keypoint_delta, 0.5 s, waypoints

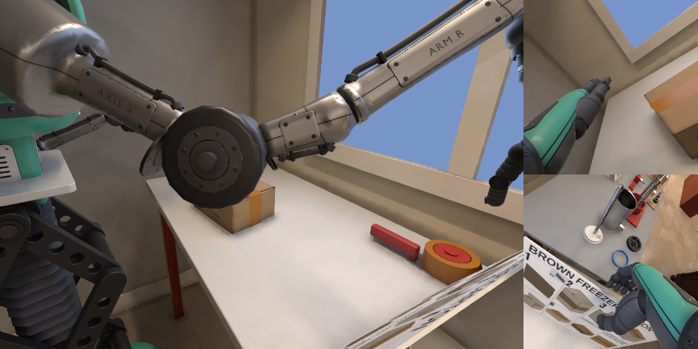R 279 130 238, -15 95 27, 47 31 -83, 52, tips 15 13 124, 21 81 126, 4 80 126, -13 81 121, -28 83 109. L -295 234 905, 33 89 30, -65 45 -61, 30, tips 55 -104 74, 27 -143 96, 5 -154 102, -18 -145 97, -40 -123 85. Base. Camera 435, 0 34 94, 100 -1 0

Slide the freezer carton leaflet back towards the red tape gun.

R499501495505501498498499504t500502500i500498500m500499500r500499500l500499500 L500500500497502498503497503t500500500i500499500r500500500l500499499 B500500500
